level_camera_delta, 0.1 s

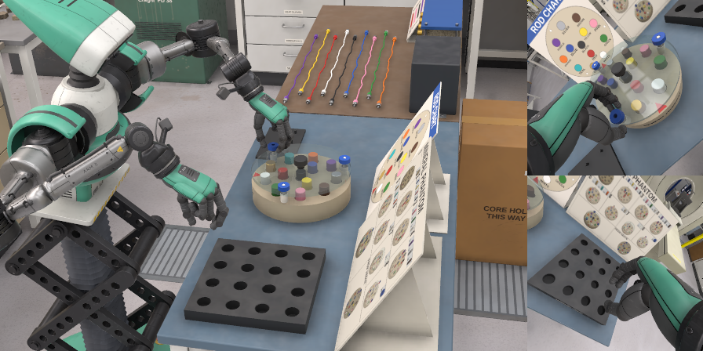R -166 858 1257, 0 100 0, 98 0 -19, 31, tips 15 24 124, 23 70 125, 6 70 125, -10 40 66, -22 39 59. L -26 943 1713, -1 100 0, -89 -1 46, 32, tips 15 -23 125, 24 -70 125, 7 -70 125, -10 -40 65, -21 -40 57. Base. Camera 1039, -3 52 86, 100 5 0

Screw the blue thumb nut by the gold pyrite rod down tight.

R500500500500500500499t500500500i500500500m500500500r500500500l500500500 L501499500501439500499t500500500i500501500m500501500r500500500l500501503 B500500500
